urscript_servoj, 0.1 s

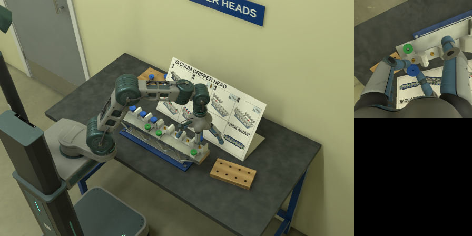R joints 81 -35 25 85 0 71 -71, 377 -471 184, 0 0 -100, 91 41 0, 22, tips 0 -20 157, 97 0 156, 0 21 157, -97 0 156. Torso joints 592. Base. Camera -648 -1170 1579, 55 44 -71, 60 -80 -3
servoj([1.4150, -0.6028, 0.4308, 1.4809, -0.0042, 1.2333, -1.2347])
rq_move(219)
set_thumb([0.000, -0.020, 0.157])
set_index([0.097, 0.000, 0.156])
set_middle([0.000, 0.021, 0.157])
set_ring([-0.097, 0.000, 0.156])
set_torso([0.592])
set_base([0.000, 0.000, 0.0000])

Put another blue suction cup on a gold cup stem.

servoj([1.4199, -0.6098, 0.4472, 1.5131, -0.0012, 1.1807, -1.2360])
rq_move(242)
set_thumb([0.000, -0.003, 0.148])
set_middle([0.000, -0.009, 0.138])
set_base([0.000, 0.000, 0.0002])
